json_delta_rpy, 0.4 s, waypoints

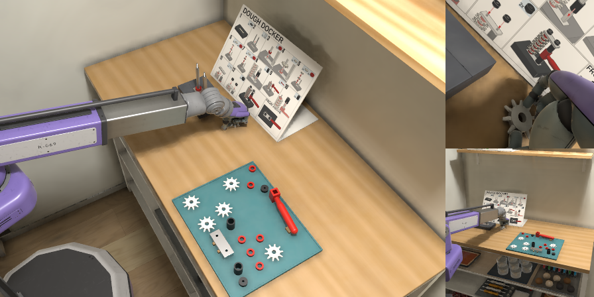R 815 -220 -3, 0 0 -100, 100 -7 0, 16, tips 16 23 105, 17 74 105, 6 34 79, -8 29 72, -17 31 64. Base. Camera 29 -940 1172, 45 44 -78, 70 -71 0

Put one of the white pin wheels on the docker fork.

{"arm": {"position": {"x": -1.1, "y": 0.2, "z": 6.0}, "rotation": {"roll": 0.0, "pitch": 0.3, "yaw": 0.0}, "grip": 0.14, "thumb": {"thumb_x": 0.2, "thumb_y": 1.7, "thumb_z": -0.5}, "index": {"index_x": -0.1, "index_y": -2.7, "index_z": -0.2}, "middle": {"middle_x": 0.0, "middle_y": 0.2, "middle_z": -0.3}, "ring": {"ring_x": -0.2, "ring_y": -0.2, "ring_z": -1.6}, "little": {"little_x": 0.7, "little_y": 0.1, "little_z": 0.1}}}
